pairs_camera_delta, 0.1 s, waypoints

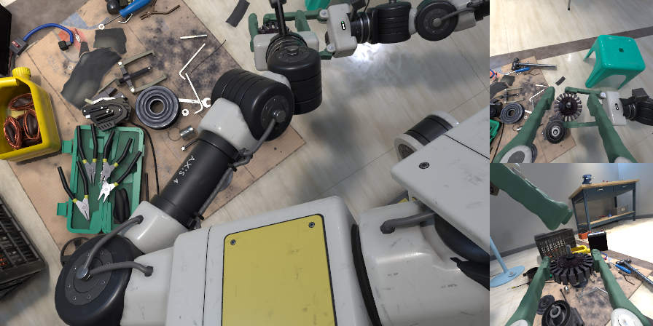R 61 -251 889, -99 17 -1, -17 -97 15, 84. L 59 -260 796, -4 -59 81, 100 -7 0, 70. Camera 1191, -1 -9 -100

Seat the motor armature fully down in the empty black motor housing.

R: position x=+0 y=+0 z=-2 rotation rx=-6.6 ry=+1.0 rz=+0.0 grip=-9 | L: position x=+0 y=-1 z=-6 rotation rx=+1.2 ry=+0.0 rz=+0.1 grip=+2
